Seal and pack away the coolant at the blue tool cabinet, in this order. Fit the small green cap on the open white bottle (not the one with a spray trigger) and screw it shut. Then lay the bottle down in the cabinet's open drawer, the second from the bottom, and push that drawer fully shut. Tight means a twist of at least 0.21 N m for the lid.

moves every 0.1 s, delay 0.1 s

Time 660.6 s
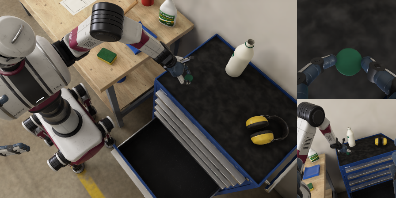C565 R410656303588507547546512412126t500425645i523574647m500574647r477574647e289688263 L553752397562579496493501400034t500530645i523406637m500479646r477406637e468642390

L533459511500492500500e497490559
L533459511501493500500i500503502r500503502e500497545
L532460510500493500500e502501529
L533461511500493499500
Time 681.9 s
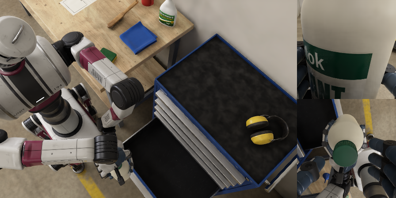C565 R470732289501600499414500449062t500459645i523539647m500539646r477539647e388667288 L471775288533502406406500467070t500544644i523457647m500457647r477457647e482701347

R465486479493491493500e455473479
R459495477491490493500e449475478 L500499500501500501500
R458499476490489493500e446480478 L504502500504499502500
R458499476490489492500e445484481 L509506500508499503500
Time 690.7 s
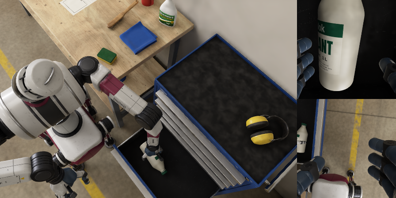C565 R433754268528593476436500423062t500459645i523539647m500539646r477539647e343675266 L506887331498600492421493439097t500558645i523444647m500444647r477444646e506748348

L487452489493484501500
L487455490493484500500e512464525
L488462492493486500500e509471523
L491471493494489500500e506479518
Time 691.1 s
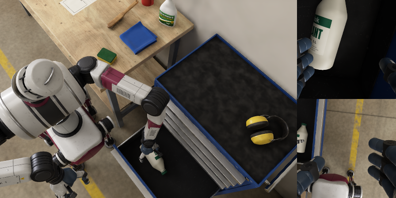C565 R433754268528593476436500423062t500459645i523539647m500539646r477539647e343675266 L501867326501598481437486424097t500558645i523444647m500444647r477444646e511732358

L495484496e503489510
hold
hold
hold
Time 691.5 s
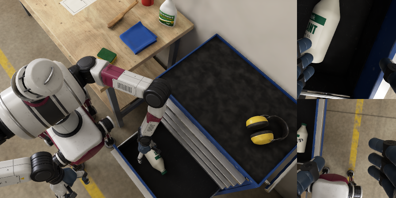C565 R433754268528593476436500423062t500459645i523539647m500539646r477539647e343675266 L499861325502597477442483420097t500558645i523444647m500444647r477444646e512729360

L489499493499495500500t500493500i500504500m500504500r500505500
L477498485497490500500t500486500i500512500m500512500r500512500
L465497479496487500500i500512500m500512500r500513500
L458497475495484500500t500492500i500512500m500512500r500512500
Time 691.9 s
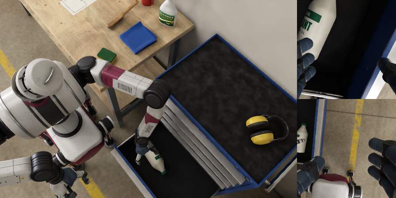C565 R433754268528593476436500423062t500459645i523539647m500539646r477539647e343675266 L492861321505597475450480416082t500550645i523451647m500451647r477451646e512733359

L453497472494482500500t500496500i500512500m500512500r500512500
L452496470494482500500t500497500i500512500m500512500r500512500
L452496470494482500500t500495500i500512500m500512500r500512500
L452496470494482500500t500492500i500512500m500512500r500512500
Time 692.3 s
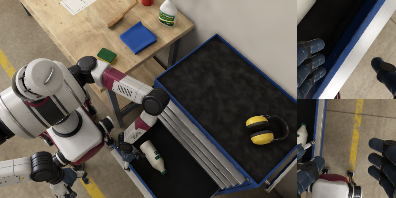C565 R433754268528593476436500423062t500459645i523539647m500539646r477539647e343675266 L473859309512595470473474407063t500545645i523464647m500465647r477465646e508743351

L452498471493482500500t500489500i500511500m500511500r500510500
L453502472494482500500t500488500i500505500m500505500r500505500
L460516475495485500500t500488500i500504500m500504500r500503500
L469532480496489499500t500498500i500501500m500501500r500501500
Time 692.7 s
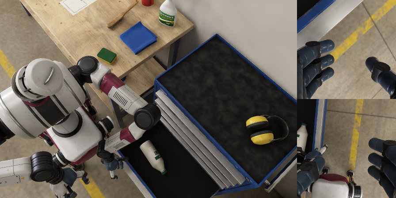C565 R433754268528593476436500423062t500459645i523539647m500539646r477539647e343675266 L453859297520592466498466406041t500534645i523475647m500475647r477475646e496757339

L482546489497494499500t500492498i500507499m500506499r500506499
L495551498t500496500i500501500m500501500r500501500e481538498
L511545510500500500500t500495500e494527507
L523535519502500499500t500496499i500501500m500501500r500501500
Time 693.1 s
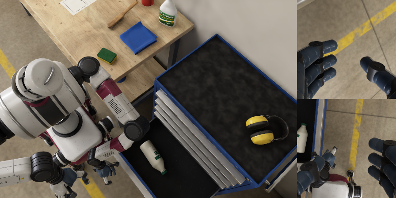C565 R433754268528593476436500423062t500459645i523539647m500539646r477539647e343675266 L447878294524591466506463407031t500527645i523479646m500478646r477478646e488773337

L534520528504501497500t500486496i500507498m500507498r500507498
L540509534507501495500t500499500i500499500m500499500r500499500
L547504538511501492500
L547503537514502491500t500505502i500491502
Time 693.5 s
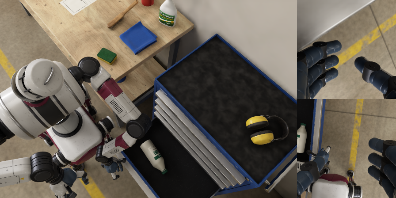C565 R433754268529593476436500423062t500459645i523539647m500539646r477539647e343675266 L461886305530592473504470405023t500521643i523483646m500480646r477480646e494772342

L544502536516502490500i500493501
L543502536517501489500i500494501
L543502536517501489500
L543502536516501490500
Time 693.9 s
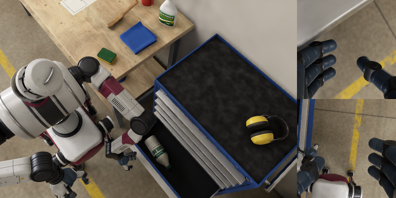C565 R433754268529593476436500423062t500459645i523539647m500539646r477539647e343675266 L479887321543590492500492400030t500524645i523478647m500477646r477477646e496769343

L544501535516501490500
L544500535516501490500
L543499536515500490500i500495500
L542499536514500490500
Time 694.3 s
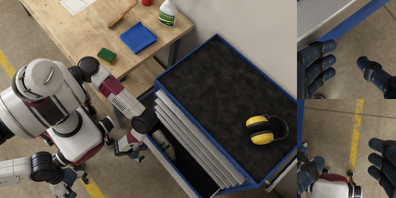C565 R433754268529593476436500423062t500459645i523539647m500539646r477539647e343675266 L498887336556582511499514401030t500525645i523478647m500477646r477477646e498768345

L541499534514501491500
L539499532513501491500i500494501
L533498527511501493500
L525499522509500494500
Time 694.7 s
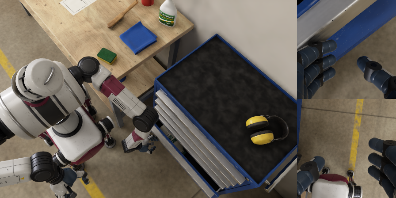C565 R433754268529593476436500423062t500459645i523539647m500539646r477539647e343675266 L515886350566570525501533406030t500525645i523477646m500477646r477477646e499770348

L519498516506500495500
L514497512505500496500i500494501
L512496509504500497500
L510496507504501497500i500492501
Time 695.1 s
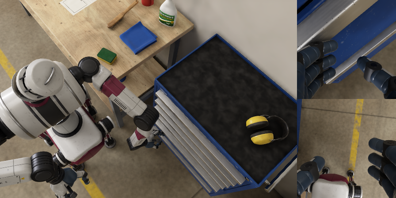C565 R433754268528593476436500423062t500459645i523539647m500539646r477539647e343675266 L523887357570565531503540409030t500525645i523479646m500477646r477477646e500772349

L505495503503501497500
Li500491502
Li500489502
Li500488502
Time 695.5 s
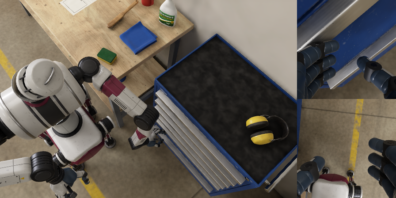C565 R433753268528593476436500423062t500459645i523539647m500539646r477539647e342675266 L524887358570563532504542409030t500525645i523481646m500477646r477477646e500773350

Li500487502
Li500486502
Li500485502
Li500485503
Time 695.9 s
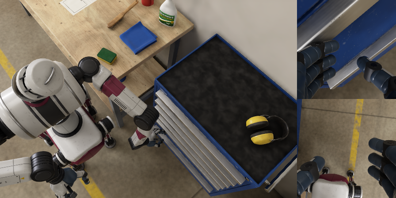C565 R433753268528593476436500423062t500459645i523539647m500539646r477539647e343675266 L524887358570563532504542409030t500525645i523481646m500477646r477477646e500773350

Li500484503
Li500483503
L501495498t500506500i500477501m500494500r500494500
L494495492500500500500t500514500i500465499m500486500r500486500
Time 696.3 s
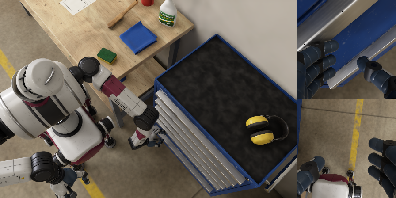C565 R433754268528593476436500423062t500459645i523539647m500539646r477539647e343675266 L524887358570563532504542409030t500525645i523480646m500477646r477477646e499773349

L484494484499500503500t500522500i500455497m500478500r500478500
L471493477499500505500t500521500i500451494m500480500r500480500
L463494472498501506500i500460492
L464501471497501508500i500500499e491495484
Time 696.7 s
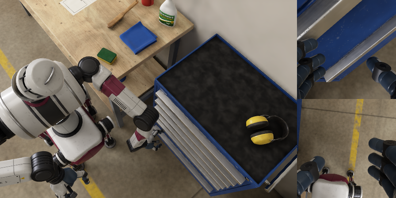C565 R433753268529593476436500423062t500459645i523539647m500539646r477539647e343674266 L516885351567568530501540408071t500544645i523436644m500456647r477456647e498770346

L468501472496500508500i500518504
L473499476497500507500i500521505
L480499483498500505500i500513503
L490500491
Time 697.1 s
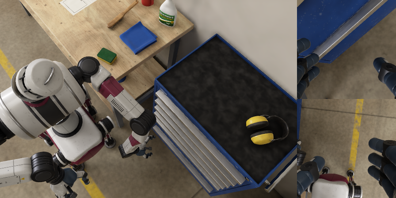C565 R433754268528593476436500423062t500459645i523539647m500539646r477539647e343675266 L504886340559576527496536407079t500549645i523448646m500452647r477452646e495768341

Li500503500
hold
hold
hold
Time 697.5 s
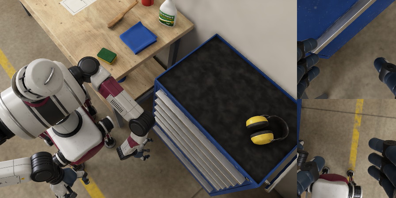C565 R433754268528593476436500423062t500459645i523539647m500539646r477539647e343675266 L502886339558577527496535407080t500550645i523452647m500452647r477452646e495768341

hold
hold
hold
hold
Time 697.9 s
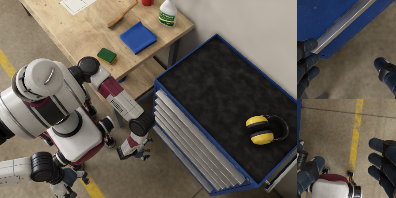C565 R433754268528593476436500423062t500459645i523539647m500539646r477539647e343675266 L502886339558577527496535407080t500550645i523452647m500452647r477452646e495768341

hold
hold
hold
hold
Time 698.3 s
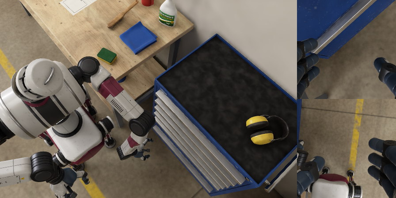C565 R433754268528593476436500423062t500459645i523539647m500539646r477539647e343675266 L502886339558577527496535407080t500550645i523452647m500452647r477452646e495768341

done
